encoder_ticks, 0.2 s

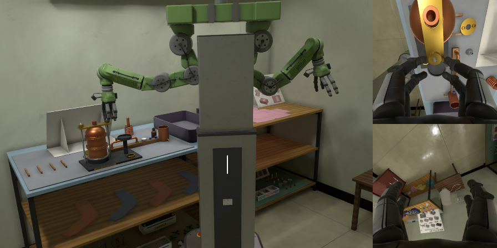R joints 87 -34 80 91 112 157 21, 105 -569 1134, 3 -34 -94, 100 8 0, 126, tips 18 -74 147, 18 74 147, -18 74 147, -18 -74 147. L joints 84 -21 87 42 127 138 -110, 120 605 1025, 0 0 -100, 89 46 0, 35, tips 18 26 147, 18 -25 147, -18 -24 146, -18 25 147. Torso joints 821. Base. Camera -1645 190 1454, 96 0 -26, -1 -100 -4
3034,1657,2953,3084,3326,3840,2284,126,18,-74,147,18,74,147,-18,74,147,-18,-74,147,3008,1807,3042,2526,3493,3623,800,35,18,26,147,18,-25,147,-18,-24,146,-18,25,147,821,0,0,2048

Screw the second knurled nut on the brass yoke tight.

3034,1656,2953,3084,3327,3840,2284,126,18,-74,147,18,74,147,-18,74,147,-18,-74,147,2999,1854,2969,2575,3457,3671,1102,35,18,26,147,18,-25,147,-18,-24,146,-18,25,147,821,0,0,2048
